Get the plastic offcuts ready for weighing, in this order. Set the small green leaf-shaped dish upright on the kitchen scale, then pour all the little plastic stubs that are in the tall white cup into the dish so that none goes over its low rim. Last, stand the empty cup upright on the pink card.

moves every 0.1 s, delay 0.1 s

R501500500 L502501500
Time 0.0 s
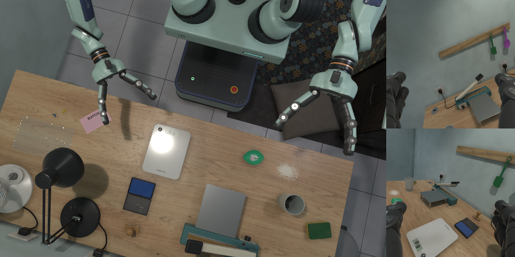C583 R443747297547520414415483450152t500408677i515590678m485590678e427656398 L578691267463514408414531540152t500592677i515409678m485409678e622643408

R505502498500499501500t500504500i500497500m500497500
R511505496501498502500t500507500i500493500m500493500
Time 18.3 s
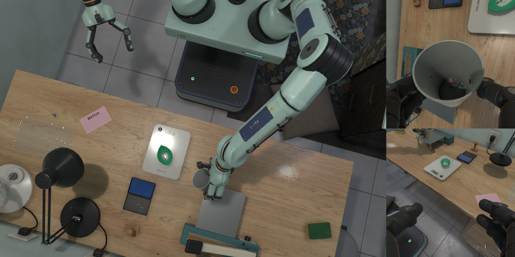C583 R423767356524567430405500467099t500438677i515560678m485560678e446644427 L511787231482589458509544590066t500545677i515457678m485457678e573672310

L460515511492514489500e450510511
L462513510492514489500e452510513
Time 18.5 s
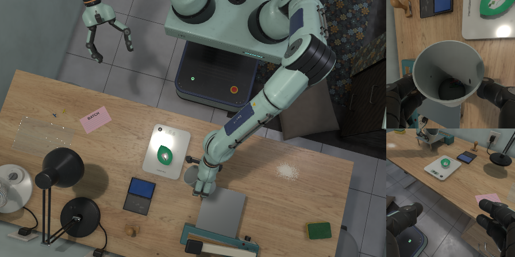C583 R423767356524567430405500467099t500438677i515560678m485560678e447644427 L502790233484588455522547585066t500545677i515457678m485457678e563674312

L466513509491514489500e453510515
L470513508490514489500e455511517
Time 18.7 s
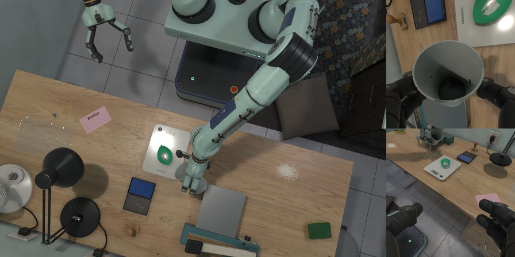C583 R423767356524567430405500467099t500438677i515560678m485560678e447644427 L496792235486587453532549581066t500545677i515457678m485457678e558675313

L473512507489513490500e457511519
L476511506489513491500e458511522
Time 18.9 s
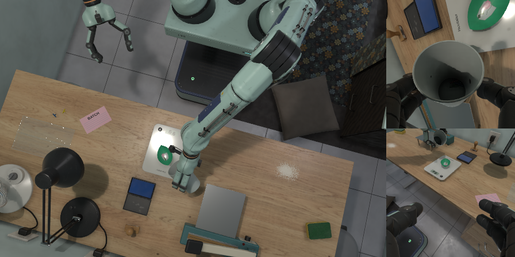C583 R423767356524567430405500467099t500438677i515560678m485560678e447644427 L490795236488585449544551574066t500545677i515457678m485457678e549677316

L480511504489512492500e459511524
L485509503489511492500e462511525
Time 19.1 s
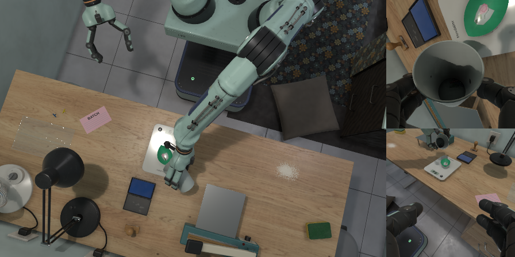C583 R423767356524567430405500467099t500438677i515560678m485560678e447644427 L484797237489581443554553565066t500545677i515457678m485457678e541680320

L489508502489510493500e466511526
L493507502490509494500
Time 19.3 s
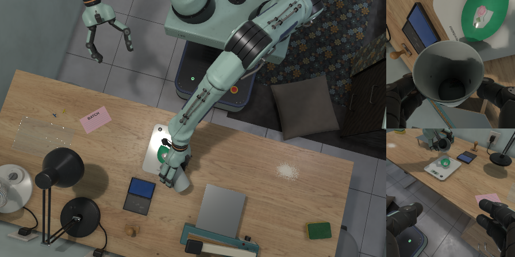C583 R423767356524567430405500467099t500438677i515560678m485560678e446644427 L480799238488577437564554554066t500545677i515457678m485457678e531683328

L496506501491508495500
L497504500493506497500
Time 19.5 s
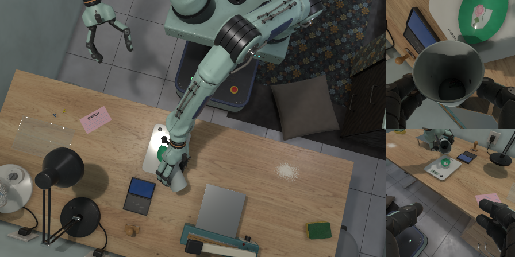C583 R423767356524567430405500467099t500438677i515560678m485560678e447644427 L479800238487574433569555548066t500545677i515457678m485457678e528684330

L498504500494505497500
L499504500495504498500
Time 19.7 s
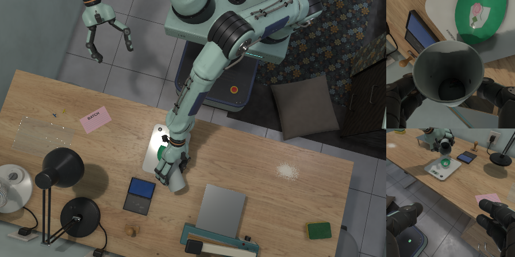C583 R423767356524567430406500467099t500438677i515560678m485560678e447644427 L478801238486570430572555541066t500545677i515457678m485457678e524685333

L500503500496503499500
L500502500
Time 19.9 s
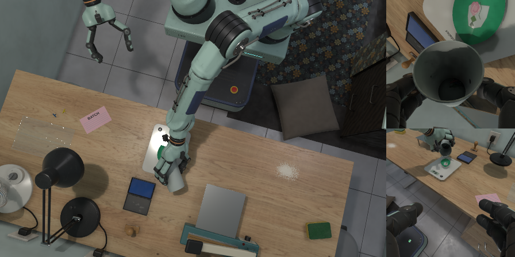C583 R423767356524567430406500467099t500438677i515560678m485560678e447644427 L477802238485568428575555537066t500545677i515457678m485457678e523686333

hold
L501500500500500500500
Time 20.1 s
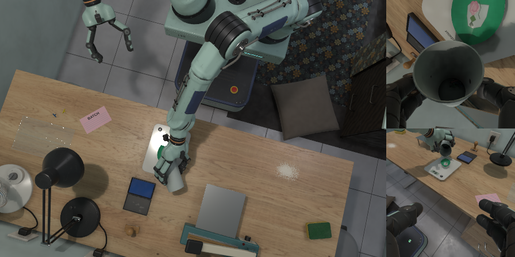C583 R423767356524567430406500467099t500438677i515560678m485560678e447644427 L477802238484567427575556535066t500545677i515457678m485457678e523687333

hold
hold
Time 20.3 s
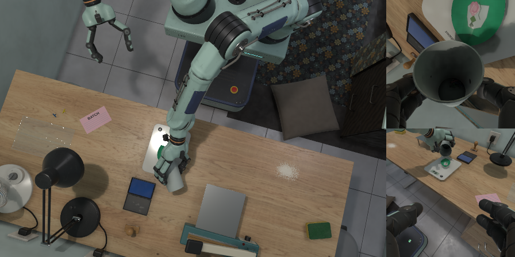C583 R423767356524567430406500467099t500438677i515560678m485560678e447644427 L477802238485567427575556535066t500545677i515457678m485457678e523687333

L501502502496500498500
L501504504492500497500
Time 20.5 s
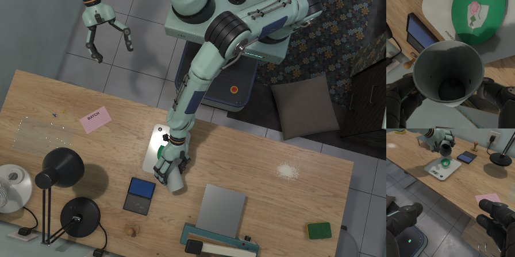C583 R423767356524567430406500467099t500438677i515560678m485560678e447644427 L477802238485567427575556535066t500545677i515457678m485457678e523687333

L500506505490500496500
L499506505490500496500
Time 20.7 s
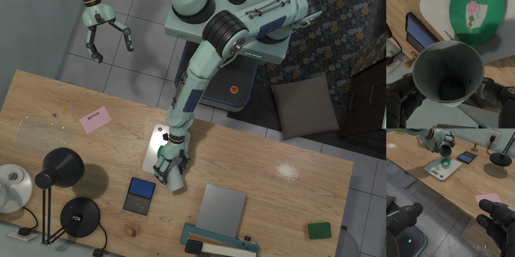C583 R423767356524567430406500467099t500438677i515560678m485560678e447644427 L477802238486563424577556532066t500545677i515457678m485457678e521688335

L500505504490500497500
L500503504491500497500
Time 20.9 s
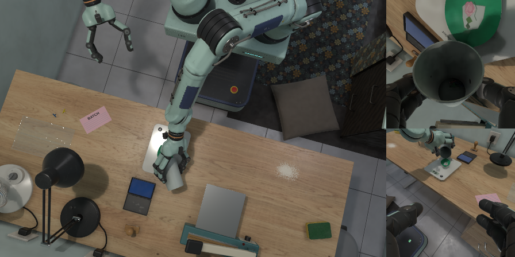C583 R423767356524567430406500467099t500438677i515560678m485560678e447644427 L477803239488558420578555528066t500545677i515457678m485457678e517691338

L501502503493500498500
L499500503495500498500
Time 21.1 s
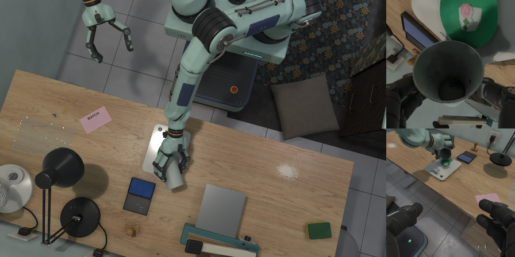C583 R423767356524567430406500467099t500438677i515560678m485560678e447644427 L477804240489553416580555524066t500545677i515457678m485457678e514694340

L500499502496500498500
L500499502496500499500e491507511
